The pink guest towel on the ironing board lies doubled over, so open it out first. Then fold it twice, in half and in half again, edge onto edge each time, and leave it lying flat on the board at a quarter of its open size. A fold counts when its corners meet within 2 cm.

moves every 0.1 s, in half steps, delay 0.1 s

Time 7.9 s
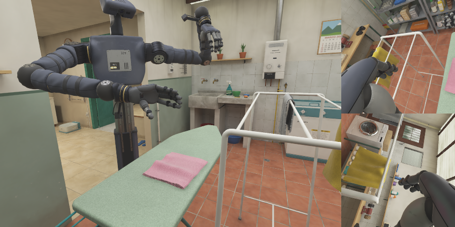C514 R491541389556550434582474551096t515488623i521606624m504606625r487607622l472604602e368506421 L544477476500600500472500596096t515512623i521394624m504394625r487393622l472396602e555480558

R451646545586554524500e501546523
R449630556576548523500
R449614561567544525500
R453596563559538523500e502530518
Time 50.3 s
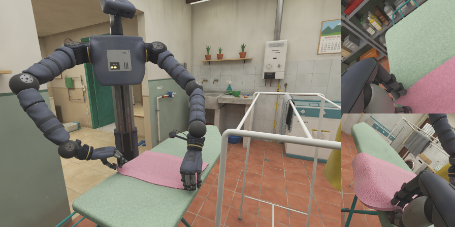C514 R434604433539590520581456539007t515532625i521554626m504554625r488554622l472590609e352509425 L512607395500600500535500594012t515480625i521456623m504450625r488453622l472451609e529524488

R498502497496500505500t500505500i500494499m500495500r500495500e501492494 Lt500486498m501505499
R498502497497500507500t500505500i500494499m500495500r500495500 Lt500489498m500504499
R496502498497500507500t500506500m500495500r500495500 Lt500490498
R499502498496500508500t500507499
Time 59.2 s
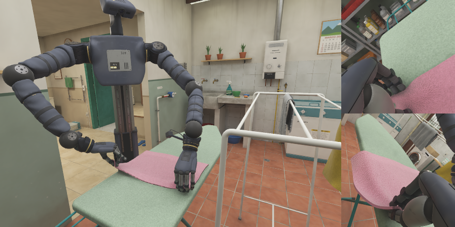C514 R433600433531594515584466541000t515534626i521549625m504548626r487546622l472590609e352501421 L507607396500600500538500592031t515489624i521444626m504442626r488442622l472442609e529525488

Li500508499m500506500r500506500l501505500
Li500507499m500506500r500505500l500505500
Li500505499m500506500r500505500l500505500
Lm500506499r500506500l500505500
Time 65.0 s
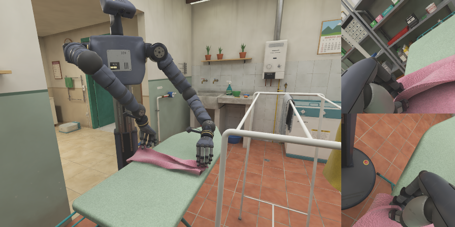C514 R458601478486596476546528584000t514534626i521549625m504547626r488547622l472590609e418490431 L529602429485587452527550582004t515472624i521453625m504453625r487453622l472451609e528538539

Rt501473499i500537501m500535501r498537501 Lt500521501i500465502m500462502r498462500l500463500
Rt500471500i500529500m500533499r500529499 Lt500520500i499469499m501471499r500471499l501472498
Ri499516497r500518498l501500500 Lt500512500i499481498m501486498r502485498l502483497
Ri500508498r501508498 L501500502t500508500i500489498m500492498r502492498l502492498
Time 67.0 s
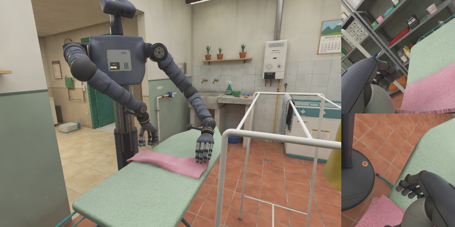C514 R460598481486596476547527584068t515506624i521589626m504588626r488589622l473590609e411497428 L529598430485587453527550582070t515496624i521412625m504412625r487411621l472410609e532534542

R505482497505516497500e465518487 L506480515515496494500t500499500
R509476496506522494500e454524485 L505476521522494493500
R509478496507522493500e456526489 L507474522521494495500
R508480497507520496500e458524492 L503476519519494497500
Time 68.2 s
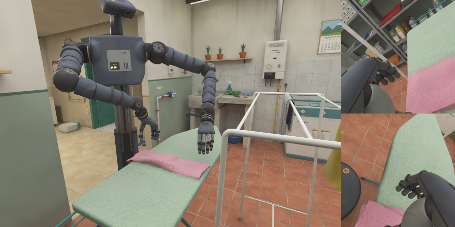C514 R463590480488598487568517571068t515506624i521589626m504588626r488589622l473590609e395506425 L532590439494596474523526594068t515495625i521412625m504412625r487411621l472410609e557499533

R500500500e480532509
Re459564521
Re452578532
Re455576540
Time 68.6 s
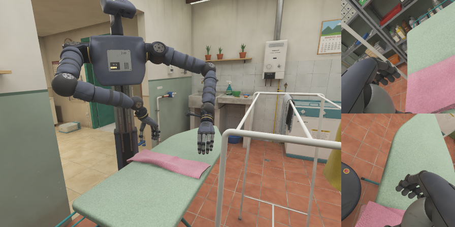C514 R463590480488598487568517571068t515506624i521589626m504588626r488589622l473590609e389516429 L532590439493597475523526594068t515495625i521412625m504412625r487411621l472410609e557499533

Re459574547
Re465570552
Re469568557
Re475564563
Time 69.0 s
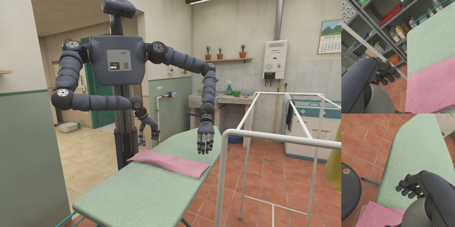C514 R463590480488598488568517571068t515506624i521589625m504588626r488589622l473590609e381531439 L532590439494596475523526594068t515495625i521412625m504412625r487411621l472410609e557500533

Re479560569 L500500500
Re484554573
Re489550577
Re494546581
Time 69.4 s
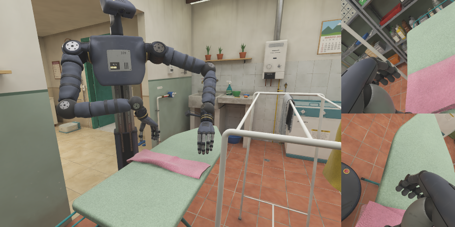C514 R463590480488599488569517571068t515506624i521589625m504588626r488589622l473590609e377543455 L532590439494597475523526594068t515495625i521412625m504412625r487411621l472410609e556500533

Rt500502500m500499500e501542584 Li500501500m500501500r500501500
R500502500501504497500t500506500i500495500m500495500r500496500l500496500 L497502499502500499500t500491500i500510500m500509500r500509500l500509500
R496504501501510494500 L496502498504498499500t500489500i500512500m500512500r500512500l500512500
R492508498502520489500m500495500r500496500l500496500 L495504496504498499500t500489500i500512500m500512500r500512500l500511500
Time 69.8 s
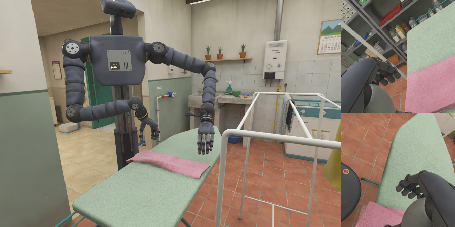C514 R463590481489599488570516569062t515509624i521586626m504586626r488587622l473588609e375549466 L532590439494597475524525594059t515491625i521417625m504416625r487416621l473415610e557497530

R488512501505528482500t500504500m500499499r500497500 L495508496506498498500t500490500i500512500m500512500r500512500l500511500
R488514503505530479500t501511499i500495499m500497499 L494510499509498499500t500490500i500512500m500512500r500512500l500512500
R489512505505532479500t500499500i500498500m500499500e443512555 L496508498508496497500t500490500i500512500m500512500r500512500l500512500
R489514505507532481500t500497500r500499500e446510563 L494510499508498497500t500490500i500505500m500506500r500505500l500505500
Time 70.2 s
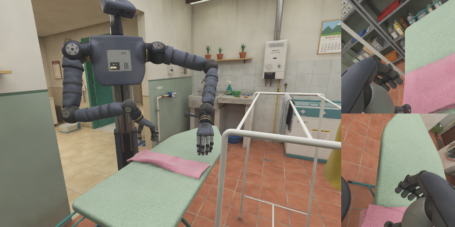C514 R461593481499600493584504554050t515517624i521582625m504582625r488584622l473585609e363552475 L531592439495598480522520595031t515478625i521432625m504432626r487431622l472430609e559493523

R488514503505532482500 L496510498509498499500t500500499i500501500m500501500r500504500l500503500
R488514503504532481500 L495510496509498499500t500489497i500507498m500504499
R488514503505532479500 L495510496509496499500t499496500i500502500m500502500
R486516505507532481500 L493510497509496499500t500489498i500505499m500503499
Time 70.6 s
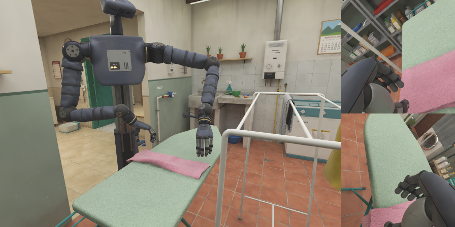C514 R460596482512599496594490533055t515512624i521582625m504582625r488583622l473585609e353552488 L530594438496599486520514597017t515470623i521439625m504437625r487437622l472435609e559490516

R488514503505532482500e466496581 L493510497508498497500t502479493i500510497m500506498
R489514505504532481500e474492594 L495510496508498497500t500502501i500498501m500499500
R490514507504532481500e480488596 L496510498509498499500m500498501
R489516505504530481500e487484591 L496508498509498499500i500493502
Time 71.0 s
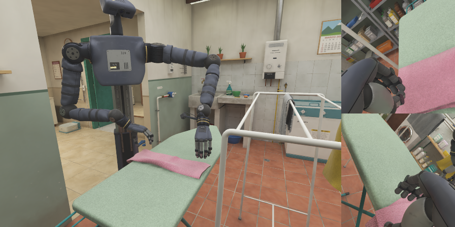C514 R457599483525597496596475509055t515512624i521582625m504582625r488583622l473585609e347551506 L529596438498600492518508598003t516460622i521442624m504440624r487437622l472435609e558488509

R488516503507530481500e492482585 L495510496508496497500
R488516503505532479500e493480572 L495510496508496497500
R489516505504530481500e491482554 L495512496509498499500
R493520504502522477500e478490503 L496514498506498498500
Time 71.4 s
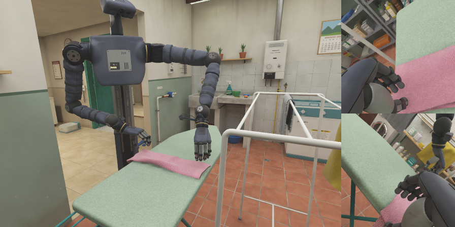C514 R456602483538592492591462486055t515512624i521582625m504582625r488583622l473585609e345547521 L528599438499600498516502599016t515469625i521438626m504438625r487437622l472435609e556486502

R500526500497512471500e463504431 L497518499
R502526492495506475500 L498520501
R505518487497502485500 L499518498
R515506487499500491500 L499516498
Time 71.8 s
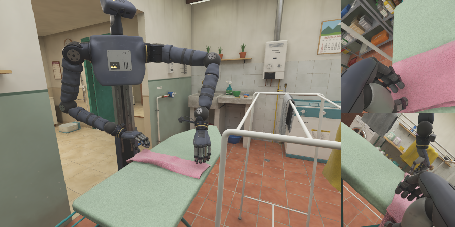C514 R456606483552584487582446479056t515512624i521582625m504582625r488583622l473585609e339548506 L528602438500600500515500599016t515469625i521437626m504438625r487437622l472435609e555489500

R522498490 L501514502
R520492491500500500500 L501510502500500500500
R517486493 L501508502
R513482494 L500506500
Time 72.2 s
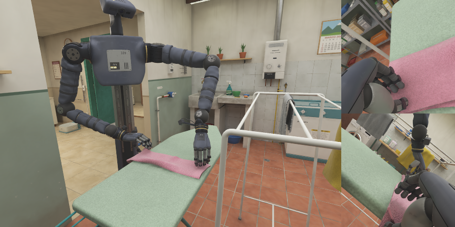C514 R460606480554583487580444480056t515511624i521582625m504582625r488583622l473585609e343549505 L528605437500600500515500599016t515469625i521437626m504438625r487437622l472435609e554491500

R512482492
R510484493
R508488494
R506494498
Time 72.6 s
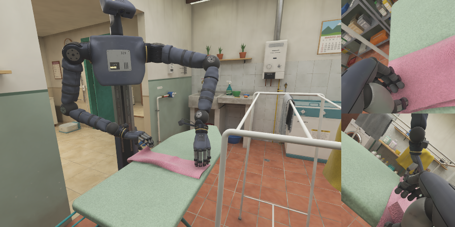C514 R462602479554583487581444480056t515511624i521582625m504582625r488583622l473585609e344550508 L528605437500600500515500599016t515469625i521438626m504438625r487437622l472435609e554492500

hold
hold
Li500501500
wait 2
L500504500
L500508500t500499499
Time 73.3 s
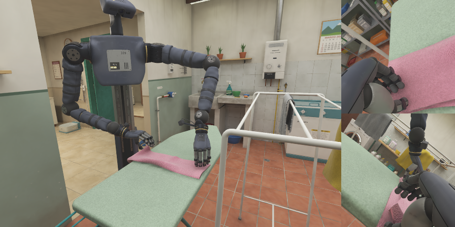C514 R463602479554583487581444480056t515511624i521582625m504582625r488583622l473585609e345550509 L528605437500600500515500599016t515469625i521438626m504438625r487437622l472435609e554492500

L500508500i500500499
Lm499499500
hold
Lr500503500l500504500
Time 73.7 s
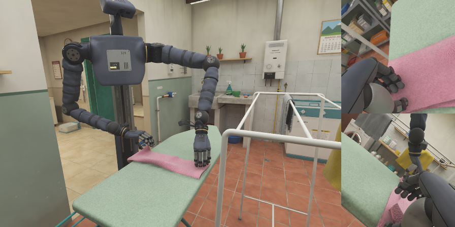C514 R463602479554583487580444480056t515511624i521582625m504582625r488583622l473585609e345550509 L528606437500600500515500599016t515469624i521438625m504438625r487437622l472435609e554492500

Rt500501500i500499500m500499500r500499500l500499500 Lt501494499i500502500m500501500r500506500l500506500
R502498499t500505500i500495500m500495500r500495500l500495500 Lt501488497i500506499m501503500r500505500
Lt502483495i500508498m501504499
R502498499501500504500t500505500i500495500m500495500r500495500l500495500 Lt501487496r500501500
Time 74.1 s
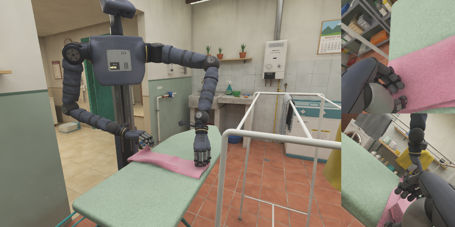C514 R463602479554583487580444480049t515515624i521578626m504578625r488579622l473581609e345550509 L528606437500600500515500599005t516460622i521441624m504440625r487442622l472441609e554492500

R500504500501500509500t500504500i500495500m500495500r500495500l500495500 Lt500496499i500504499r500502500l500501500
R498506501502500511500t500504500i500495500m500495500r500495500l500495500 Lt500503501i500500501m500501500
R497506502502500511500i500495500m500495500r500494500l500495500 Lt500505502i500498501l500502500
R496504501503500508500t500503500i500495500m500495500r500494500l500495500 Lt500506502m500501501r500501500
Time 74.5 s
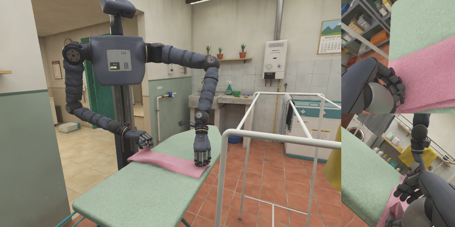C514 R462603479548587488584450479038t515519624i521573626m504572625r488573622l473575609e349549516 L528606437500600500515500599001t516458621i521444624m504441624r487444622l472442609e554492500

R497504499503500508500t500503500i500495500m500495500r500494500l500495500e510498518 Li500498501r500501500
R497504499503500508500t500504500i500495500m500495500r500494500l500495500 Lt499505502i500497501
R498502501501500509500t500504500i500494500m500495500r500494500l500495500 Lr500501500l501501500
R498504501500500507500t500504500i500494500m500495500r500494500l500495500
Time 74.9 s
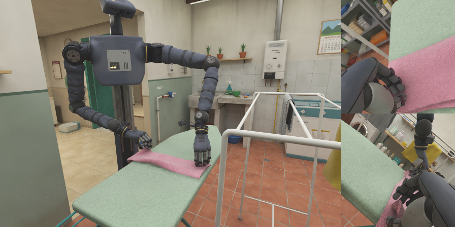C514 R461604479543590490587455478029t515523624i521566626m504566625r488566622l473569609e351549520 L528606437500600500515500599005t515462623i521443624m504441625r487445622l472443609e554492500

R498504501502500506500t500504500i500494500m500495500r500494500l500495500 Li500498501r500501500
R497504499503500508500t500504500i500494500m500495500r500494500l500495500 Lt500503501l500501500
R497502499501500509500t500504500i500494500m500495500r500494500l500495500
R497502499500500507500t499504500i500494500m500495500r500494500l500495500 Lr500501500
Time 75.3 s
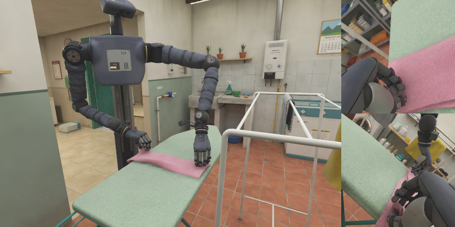C514 R461604479539592491589460478018t516527624i521559626m504560626r488559622l472563609e354548524 L528606437500600500515500599005t515462623i521443625m504441625r487446622l473444609e554492500

R496502501502500506500t499504500i500494500m500494500r500494500l500495500
R497502502503500508500t500505500i500494500m500494500r500494499l500495500
R498502501503500508500t500505500i500493499m500494499r500494499l500495500
R498502501503500508500t500505500i500493498m500494499r500494500l500495500
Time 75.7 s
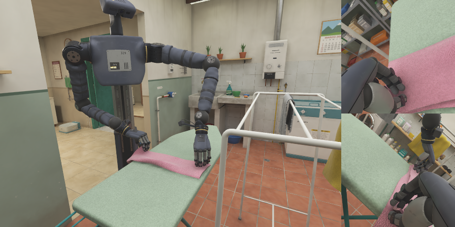C514 R460605479534594492591465477006t515532624i521553626m504553626r488551621l472557609e357547527 L528606437500600500515500599006t515463623i521443625m504441625r487447622l472444609e554492500

R498502501502500506500t500505500i500494498m500494500l500495500
R497502499500500507500t500506500l500495500
R496502501501500509500t500507500m500496500l501495500
R497502499501500509500t500505499i499499500m500498499
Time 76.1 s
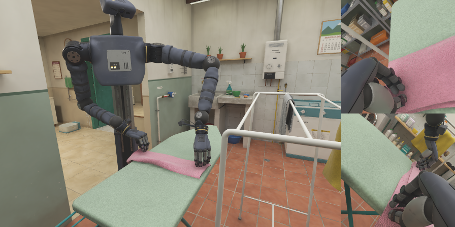C514 R459605480529596493593471477000t515535625i522548625m504550627r488547622l472551609e359547530 L528606437500600500515500599006t515463623i521443625m504441625r487447622l472444609e554492500

R500502500503500508500t501509498i499498500m501495498
Rt501512496i499495498m501494497l500499500
hold
hold
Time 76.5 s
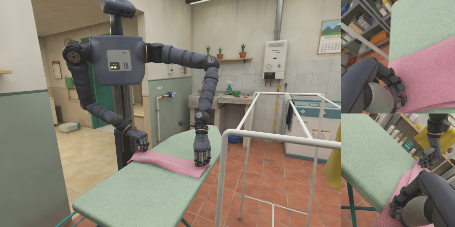C514 R459605480525597494594474477000t515538625i521547624m504550627r488547622l472549609e362546531 L528606437500600500515500599006t516463624i521443625m504441625r488447622l472444609e554492500

hold
R501500502
R501496502
R500490500
R500484500
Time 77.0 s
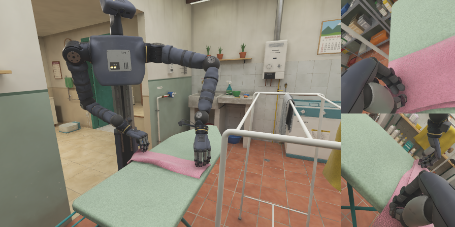C514 R459605480525597494594474477000t515538624i521547624m504550627r488547622l472549609e362546532 L528606437500600500515500599006t516463624i521443625m504441625r487447622l472444609e554492500

R500484500
hold
hold
hold
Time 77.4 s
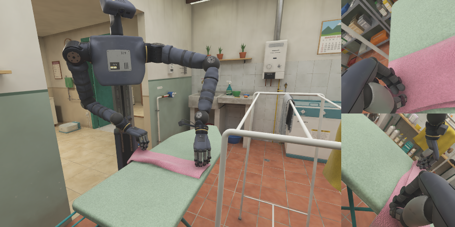C514 R459603480525597494594474477000t515539624i521547624m504550627r488547622l472549609e362546533 L528606437500600500515500599006t516463624i521443625m504441625r487447622l472444609e554492500

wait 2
L498504504
L499496503
L499486503
R499498503 L499478496502496499500
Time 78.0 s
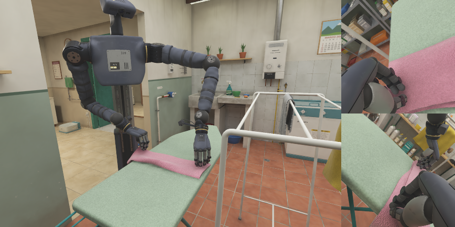C514 R459603480525597494594474477000t515539624i521547624m504550627r488547622l472549609e362546533 L528605437500600500515500599008t516464624i521442625m504441625r488447622l472444609e555491500

R499496506500498500500 L501470487500494500500
R497494509499496498500e487500495 L500470483500492500500t500504500i500496500m500496500r500491500l500491500
R498494511499494498500e483502492 L502476482500490500500
R496498512499494498500e484500494 L502484484500492500500i500497500r500492500l500493500
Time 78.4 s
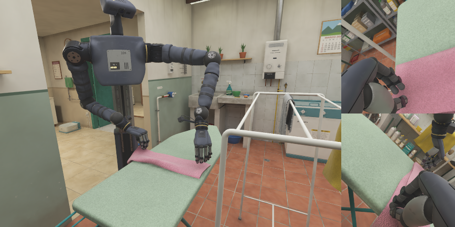C514 R459602482526596494594473479000t515539624i521547624m504550627r488547622l472549609e360546532 L528599434500600500510500600013t515467624i521439625m504439625r487441622l472438609e554485497

R496504512499496498500e485500496 L502490489500494500500l500497500
R495510513499496498500e484500494
R495512513499496498500 L500498500
R495508511501496497500
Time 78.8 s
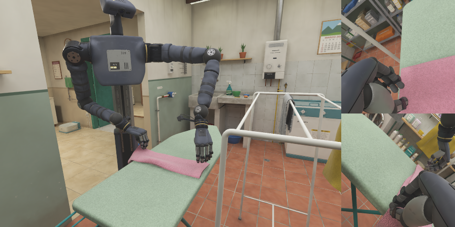C514 R458603484527596494594472482000t515539624i521547624m504550627r488547622l472549609e357546531 L528598433500600500507500600016t515468624i521438625m504438625r487437622l472435609e554483494

R497506509
R498504504
hold
hold
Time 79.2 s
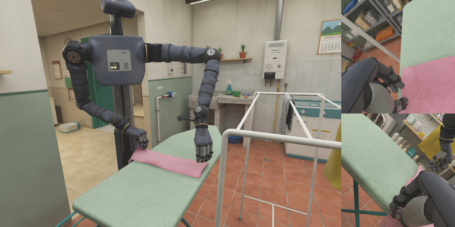C514 R457604485528596495594471483000t515539624i521547624m504550627r488547622l472549609e356546530 L528598433500600500507500600016t515468624i521438625m504438625r487437622l472435609e554483494

hold
R498500501t501506498i499500500m500497498r499503500l499503500 Lt500509500i500491500m500491500r500491500l500491500
R496498501t500494500i501513503m500510500r499511501l497513502 Lt500518500i500483500m500485500r500482500l499483500
R493498500t500480501i501525503m500523500r498530502l497526501 Lt500525500i500476500m500479500r500475500l498476500
R491498501t500475500i501526501m501526499r499530501l501524500 Lt500527500i500474500m500476500r500479501l500479498
R494498502t500481500i499522499m501521498r501520499l502518499 Lt500524500i500475500m500472500r500479500l501482495
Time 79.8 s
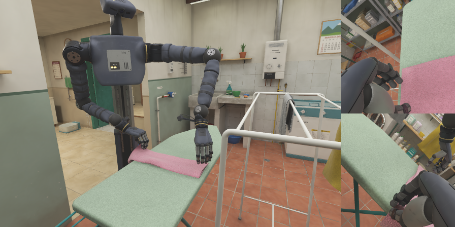C514 R456604485528596495594471483020t515528625i522563627m503565627r486566624l469566611e355546530 L528598433500600500507500600054t515488624i521418626m504420625r487417622l471414610e554483494

R494498502i499517497m501513498r502508498l501510499 Lt500518499i500483499m500478500r500480499l501485493
R494496502i499510498m500508499l501507499 Lt500512499m500486500r500485499
R493496500i500507498m500505499l501504499 Li500496499
R493496500m500502499
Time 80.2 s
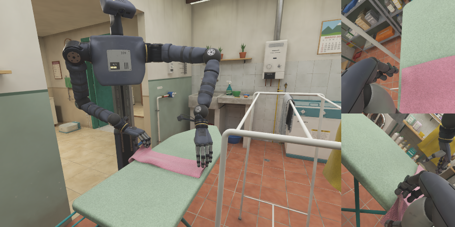C514 R455603486528596495594471483053t515515624i521582624m504583625r488580622l471581610e353545531 L528598433500600500507500600096t515511623i521400626m504395626r487394622l472397603e554483494

R494496502i500501500m501500500
R494494502i500499501m500498500
R494492499i500498501m500497501
R494490494499498498500i500497501m500496500 L498496501
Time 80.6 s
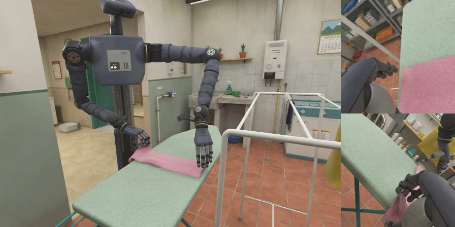C514 R454602486528596495594471483054t515514624i521583624m504584624r488580622l472582609e352544531 L528598433500600500507500600096t515512623i521396625m504394626r487393622l472396603e554483494

R492486491499496498500 L497492502498500501500
R485474486498494497500i500498501m500497500 L495486503496500501500
R481462479499490496500m500497501e463506463 L493482507493500500500
R473458467499488496500i499499500 L493478507493500500500
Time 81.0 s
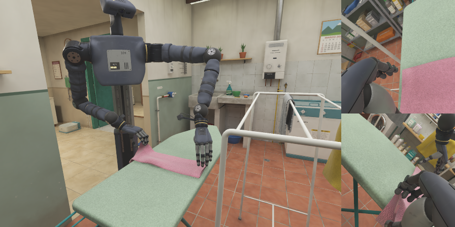C514 R452598483530595495594469487051t515514624i521580625m504580625r488580622l472582609e347545527 L528596434500600498507502600096t515512623i521396625m504394626r487393622l472396603e555482497

R468460456501486497500 L491478508493500500500
R461468442499486503500i500499500 L492480506493500500500
R455474429500486507500e463506416 L494482506493500500500
R452478422501484509500 L494484506494500502500
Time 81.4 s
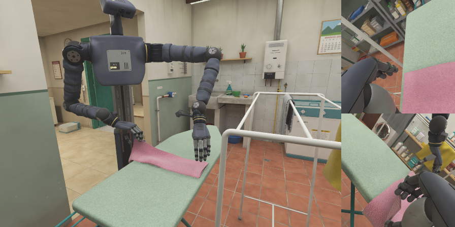C514 R444590473531595498595469496049t515514624i521579625m504578626r488580622l472582609e339547512 L526591435500600492507508599096t515512623i521396625m504394626r487393622l472396603e557481502

R450480418501484512500 L494486506494500502500
R448484419501484512500m500501500 L493488504494500502500
R448488419501484512500 L494490506496500501500
R446494420498484511500 L495492503
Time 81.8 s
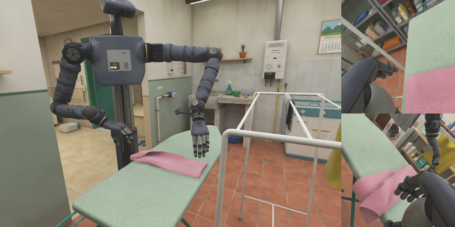C514 R433586456523597502597477508049t515514624i521579626m504579626r488580622l472582609e333546493 L525588436499599488507512599096t515512623i521396625m504394626r487393622l472396603e558481506

R446500423498486511500i500501500 L498496501497500499500
R445506426498486511500 L498498501
R445510426498486511500
R449510431498486511500
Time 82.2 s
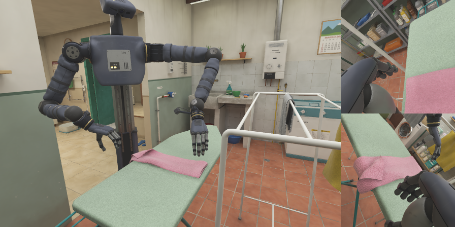C514 R421586440515599502597485519050t515514624i521579626m504579626r488580622l472582609e330542479 L524587436499599486507514599096t515512623i521396625m504394626r487393622l472396603e558481506

R454510439498486508500
R465506456499490506500
R477504472499494506500
R489502488
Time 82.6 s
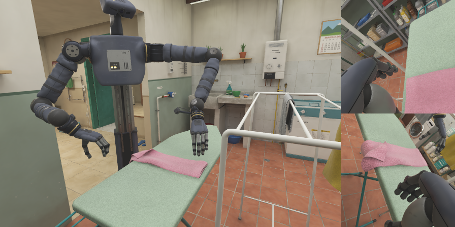C514 R412588428509600502596490527050t515514624i521580626m504579626r488580622l472582609e329539471 L524587436499599486507514599096t515512623i521396625m504394626r487393622l472396603e558481506

hold
hold
hold
L497500499501500502500
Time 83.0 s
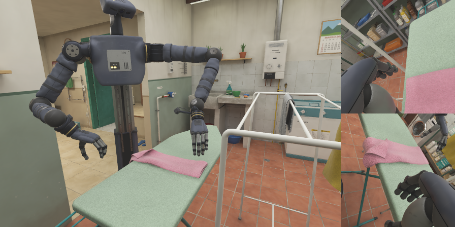C514 R411588428508600502596492528050t515514624i521580626m504579626r488580622l472582609e329539471 L524587436499599486507514599096t515512623i521396625m504394626r487393622l472396603e558481506

L487498499501504504500e499496496
L474494498498506508500e499498496
L461490500497510514500e499504498
L448488501498514518500e500502500
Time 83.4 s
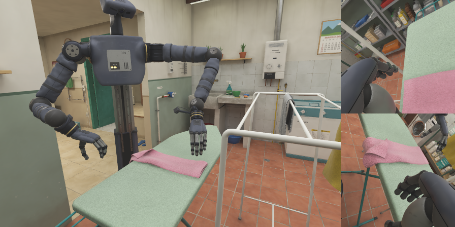C514 R411588428508600502596492528050t515514624i521580626m504579626r488580622l472582609e329539471 L520587436494599486509514599096t515512623i521396625m504394626r487393622l472396603e558481506

L438486505500516522500e499508503
L430486511503520522500e499508503
L424486520506522523500e501508504
L420482525508524523500e499510503
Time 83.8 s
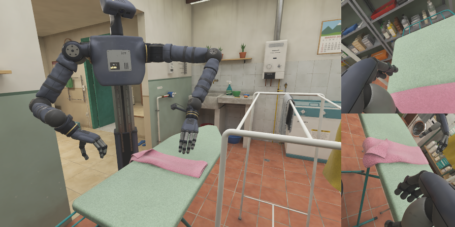C514 R411588428508600502596492528050t515514624i521580626m504579626r488580622l472582609e329539471 L506584438478597489520516597096t515512623i521396625m504394626r487393622l472396603e558482506

L423484535513526523500e501508504
L429486541515526519500e500512507
L438492547519526514500e501512504
L448496552520526508500e499514506
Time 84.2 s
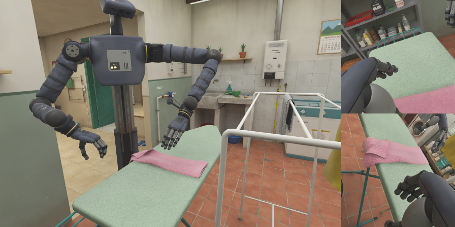C514 R411588428508600502596492528050t515514624i521580626m504579626r488580622l472582609e329539471 L490581446463593504536510593096t515512623i521396625m504394626r487393622l472396603e558484506

L460498551522522500500e500512507
L475504548523518492500e500512507
L489508541522514485500e499514506
L501512531517508482500e499512506
